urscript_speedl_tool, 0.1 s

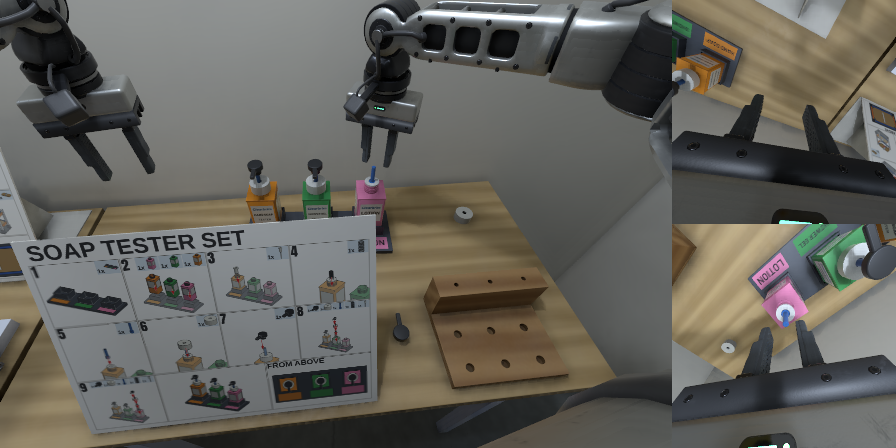R 76 340 463, 0 100 1, -93 0 38, 30. L -313 287 364, 0 100 0, -96 0 -28, 50. Base. Head -17 49. Camera 539, 0 75 66, 100 0 0

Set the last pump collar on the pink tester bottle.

speedl(in_tool([-0.076, -0.170, -0.029, 0.00, -0.01, -0.83]), a=5) # right
rq_move(186) # right
speedl(in_tool([0.000, 0.000, 0.000, 0.00, 0.00, 0.00]), a=5) # left
rq_move(139) # left
set_base([0.000, 0.000, 0.00])
set_head([0.00, 0.00])
